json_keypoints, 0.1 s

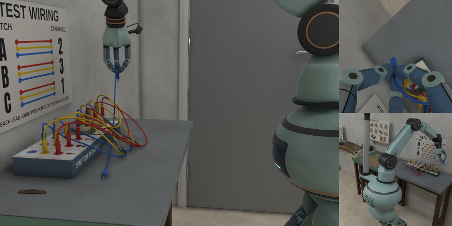R 553 -245 201, 9 -35 -93, -32 88 -36, 0, tips 0 -11 146, 6 4 146, -5 4 146. Base. Camera 224 885 308, 13 -97 -22, -99 -14 0
{"arm": {"points": [541.6, -202.5, 313.0, 556.0, -253.6, 204.9, 549.5, -235.8, 197.5], "thumb": [0.0, -11.3, 146.0], "index": [5.6, 3.5, 146.0], "middle": [-5.3, 4.0, 146.2]}, "base": [0.0, 0.0, 0.000]}

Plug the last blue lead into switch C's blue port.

{"arm": {"points": [577.4, -179.6, 320.3, 590.8, -202.6, 202.9, 582.0, -184.9, 200.1], "thumb": [0.0, -3.8, 141.9], "index": [-5.2, -2.7, 139.0], "middle": [5.8, -3.0, 139.3]}, "base": [0.2, 0.0, 0.000]}
